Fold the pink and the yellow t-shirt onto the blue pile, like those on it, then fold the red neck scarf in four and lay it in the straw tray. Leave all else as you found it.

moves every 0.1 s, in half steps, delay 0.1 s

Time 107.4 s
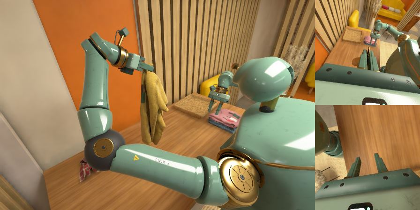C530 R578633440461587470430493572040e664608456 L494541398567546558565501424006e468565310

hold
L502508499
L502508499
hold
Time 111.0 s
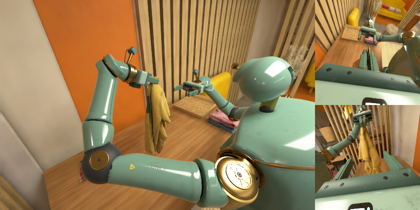C530 R525585425424487436436494577090e617640448 L499556403567546558565501424006e466572308

hold
hold
hold
hold
hold
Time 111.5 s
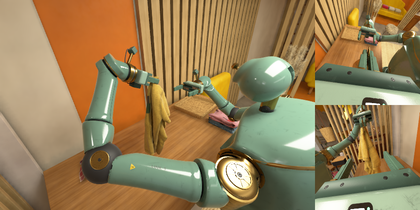C530 R525585425424487436436494577090e617640448 L499556403567546558565501424006e466572308

hold
hold
hold
hold
R499520498500500500497 L499510496504506509500
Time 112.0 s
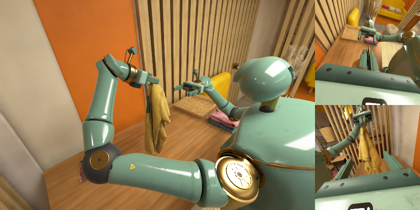C530 R525585425424487436436494577090e617640448 L499556403567546558565501424006e466572308

R499532498500500497495 L498512494507514520500
R500536497502500496500 L500512493506516523500
R502534499503500498497 L501512494506516523500
R502534499503500498500 L500512493506516523500
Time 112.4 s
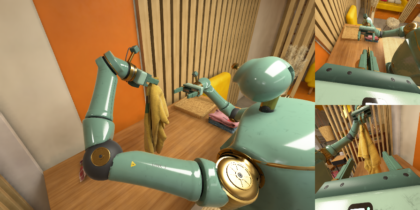C530 R524589425424489436436495577085e619641447 L499557402566551555558511419006e466571309

R502536499503500498497 L500512493506516523500
R502534499503500498500 L500512493508516521500
R502532499502500496500 L500510493508516521500
R502532499504500495500 L497512492506516523500
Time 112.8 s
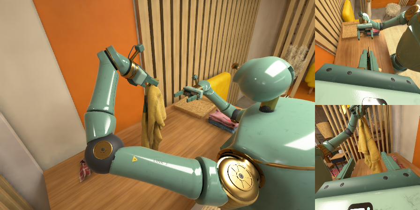C530 R525595425424491436436494577079e621643446 L499558400563559550545524414006e467568311

R502530499505500497496 L498512494506516523500
R500530500503500498500 L500512493506516523500
R500530500502500496497 L500512493506516523500
R500528500 L498512494508516521500
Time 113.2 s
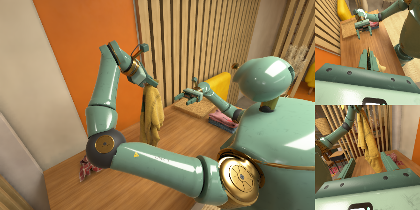C530 R525600425424495436436494577075e623643446 L498559399558567545529535411006e468565312

R502526499503500498500 L499510496509516523500
R500526497503500498500 L499512496506516523500
R500526497503500498496e502506496 L500512493506518523500
R502526499502500496500e502506496 L499510491505520521500
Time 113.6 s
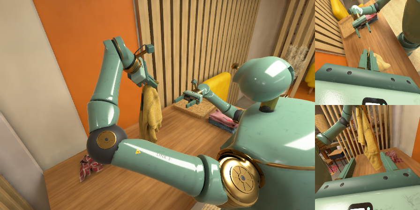C530 R524605425423498436436494577068e624644445 L498560397551575542509544411006e470561313

R502526499502500496500 L499510491501522519500
R502526499503500498500 L500510493500522517500
R502524499505500497500 L498512494498522518500
R499524498504500495500 L498510494498522518500
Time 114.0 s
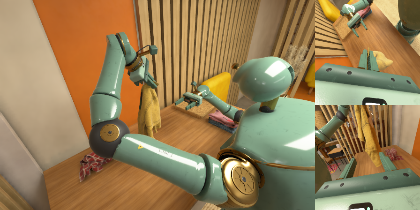C530 R525608425423501436436494576068e625645445 L498561395547581536490545411006e471559314

R498524497502500496497 L499512491500522517500
R498524497503500498507 L499512491501522519500
R498524497503500498500 L498512494501524519500
R499524496502500496500 L498512494500522517500
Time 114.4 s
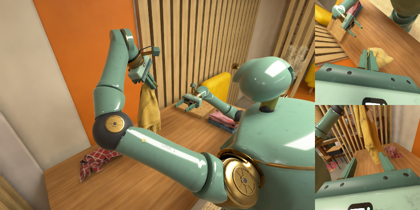C530 R524612424424505436436493576065e626645445 L497562393539588527466542415006e474554317

R499524496504500495497 L500512493498522518500
R499522496505500497507 L500512493499522520500
R499520498503500498500 L500510493501522519500
R499522498503500498500 L498510494500524517500
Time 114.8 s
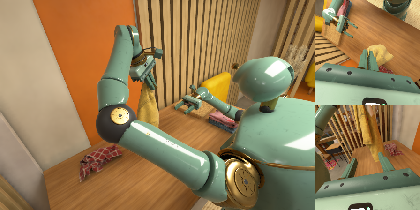C530 R524615423424509436435493576062e626644446 L497563392532592522449536422006e476551317

R498522497502500496500 L498510494498524518500
R498520497502500496500 L500512493501522519500
R498518497503500498500 L499512491504516517500e497502500
R498514497503500498503 L498510494504508509500e493510500
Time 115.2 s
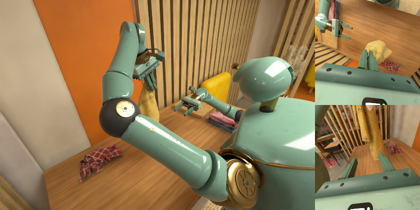C530 R523618423424512436435494576062e626644446 L496564390521596517430527433006e478548318

hold
R502510499500500500496
hold
R502508499
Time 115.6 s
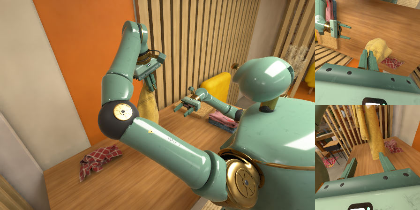C530 R523619423424513436435493576060e626644446 L496564389519597518428526435006e478549318

hold
hold
hold
hold
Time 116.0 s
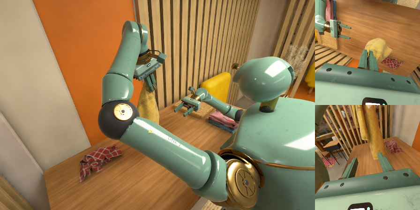C530 R523619423424513436435493576060e626644446 L496564389519597518429526435006e478549318

hold
hold
hold
hold
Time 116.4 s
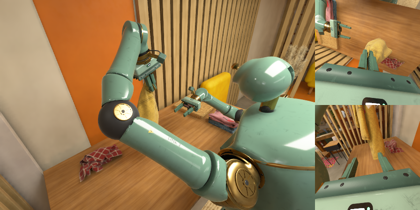C530 R523619423424513436435493576060e626644446 L496564389519597518429526435006e478549318

hold
hold
hold
hold
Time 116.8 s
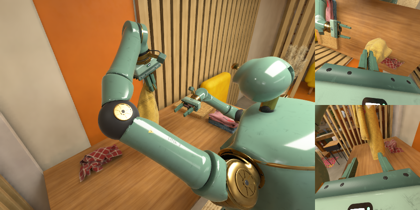C530 R523619423424513436435493576060e626644446 L496564389519597518429526435006e478549318

hold
R467506467498500501496
R435502436498500501491
R426502427500500503500
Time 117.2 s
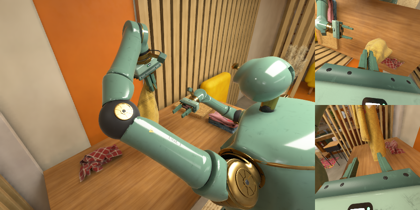C530 R518618418424512436435494576050e623644445 L496564389519597518429526435006e478549318

R433504433498500504496e436512472
R442506438e442512470
R450506447498502501500e451506473
R455506454
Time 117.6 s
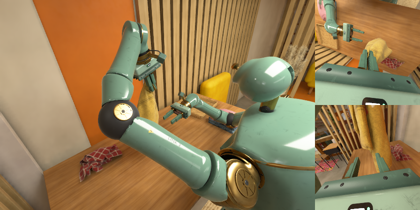C530 R502617402424510436435494576047e606646438 L496564389519597518429526435006e478549318

R458506461
R463508465
R467508467
R470506472
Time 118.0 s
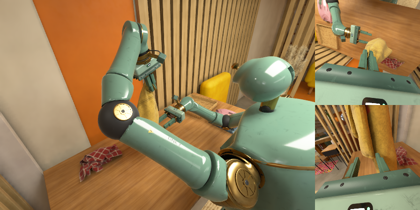C530 R495617395424510436435494576047e600646435 L496564389519597518429526435006e478549318

R477508477
R488508486
hold
hold
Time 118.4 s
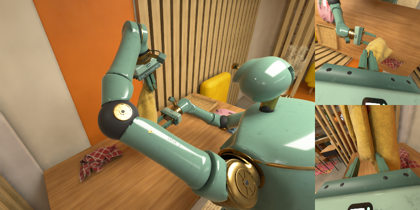C530 R490617391424510436435494576047e595645433 L495564389519597518429526435006e478549318

hold
hold
hold
hold
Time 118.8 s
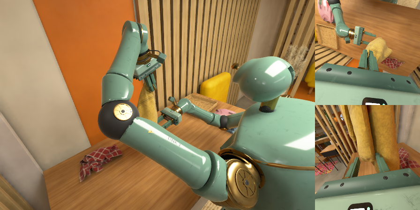C530 R490617391424510436435494576047e595645433 L496564389519596518429526435006e478549318

hold
hold
hold
hold
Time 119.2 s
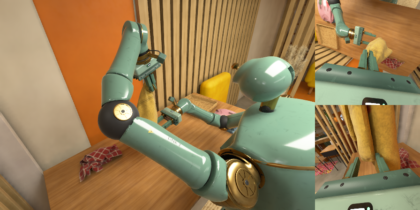C530 R490617391424510436435494576047e595645433 L496564389519596518429526435006e478549318

hold
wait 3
R493512490
R487516482501500502505
R485518479
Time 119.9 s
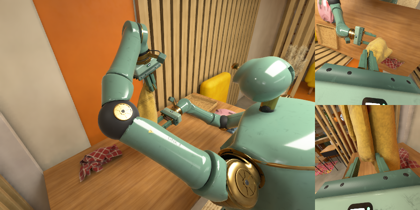C530 R489617390424510436435494576050e594645432 L496564389519597518429526435006e478549318

R486520480
R486518480
R487518482
R492514489
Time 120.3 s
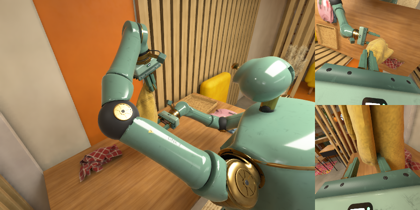C530 R486619386424510436435493576052e592645430 L496564389519597518429526435006e478549318

R498510497500500500503
R500508500500500500503
R503508500500500500495
hold
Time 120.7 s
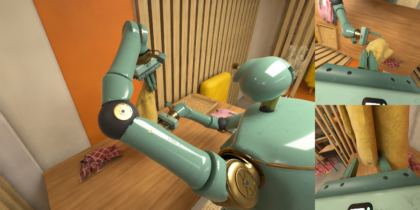C530 R485620385424510436435493576050e591645429 L496564389519597518429526435006e478549318

hold
hold
hold
hold
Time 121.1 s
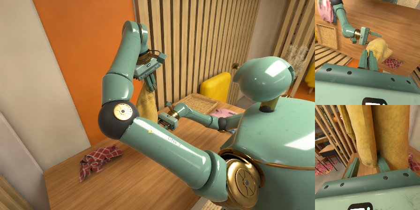C530 R485620385424510436435493576050e591646429 L496564389519597518429526435006e478549318

hold
hold
hold
hold
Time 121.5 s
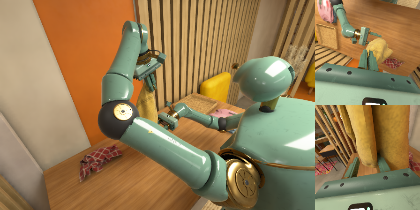C530 R485620385424510436435493576050e591646429 L496564389519596518429526435006e478549318

hold
hold
hold
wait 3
R500508500500500500484
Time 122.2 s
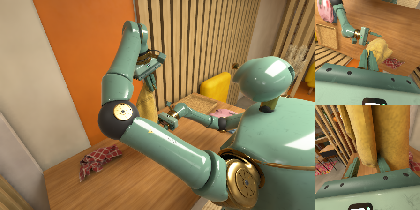C530 R485620385424510436435493576050e591646429 L496564389519597518429526435006e478549318

R501508502500500500467
R501506502
R501506502500500500492
R501508502500500500492
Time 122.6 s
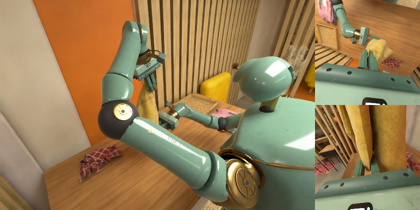C530 R485619385424510436435493576017e591645429 L496564389519596518429526435006e478549318

R502508503500500500495
hold
hold
R502508499
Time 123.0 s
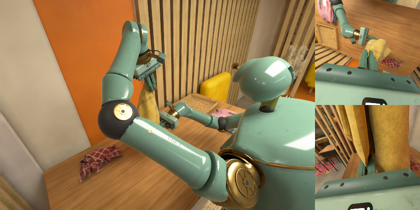C530 R485619386424510436435493576004e591645430 L496564389519596518429526435006e478549318

R503508500
R501508502
hold
hold
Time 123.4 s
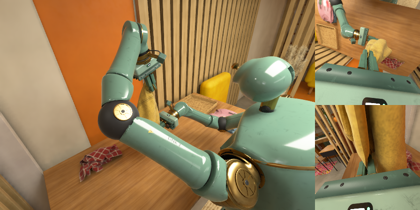C530 R485619386424510436435493576004e591645430 L496564389519597518429526435006e478549318

hold
R522502517 L502510499497502500500e508490497
R541496534 L503510500e515478494
R552494542502500499500 L504508502499498498500e510486493
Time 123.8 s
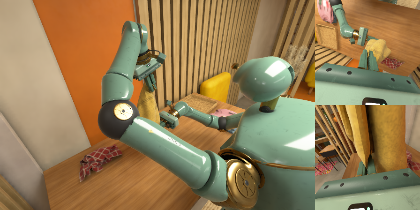C530 R488618389424510436436493576004e595645433 L495564389520597516428526435006e479546317

R551492540 L502506499500494497500
R548492537e535498525 L499508498500494497500
R547490538500498497500e533496523 L500510497500496497500
R545488536 L502508499500496497500
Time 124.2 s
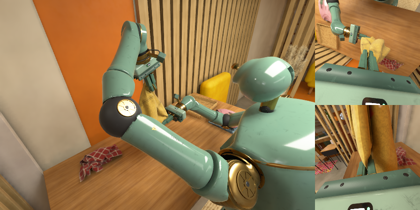C530 R499614398424511436436493576004e603645439 L496564389521596517431527433006e479547316

R542488532502500499500 L502508499500496497500
R541486530 L502510499500494497500
R541484530502500499500 L500510500500494497500
R541484530503498498500 L500508500500494497500
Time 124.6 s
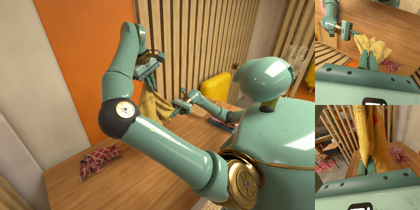C530 R507610405424512437436493576004e608643443 L496564389523596518434529430006e479547316

R539484531504498495500 L502508499501492494500
R534482527505500494500 L502508499501490494500
R534476527505500494500 L499508498501490494500
R535476525505500494500 L500508497501490494500
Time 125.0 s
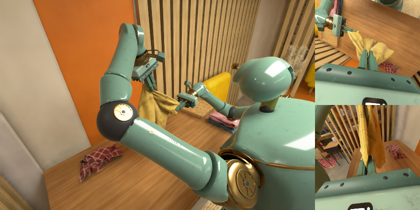C530 R516604412424517437435493576004e614638449 L496564390525595520440532427006e478548315

R533474523505500494500 L502508499501490494500
R535470525505500497500 L500508497501490494500
R533470526505500497500 L500508497500490493500
R530468525505498494500e506464518 L500508497501490492500
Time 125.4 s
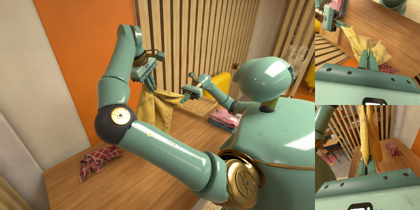C530 R524596418425523438435493576004e619628456 L496564390528593523448535422006e476550314

R529466524505498494500 L499506498501490494500
R528466522504500495500 L499508498501490494500
R529470521504500495500 L500508500501490494500
R519484513503500498500 L499508498
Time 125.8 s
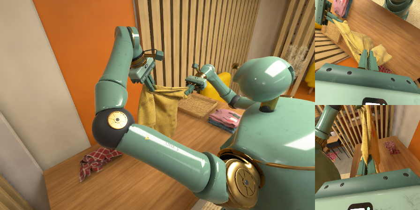C530 R530587423427528438434493575004e619622458 L496564390532591525455538419006e475551313

hold
hold
hold
hold
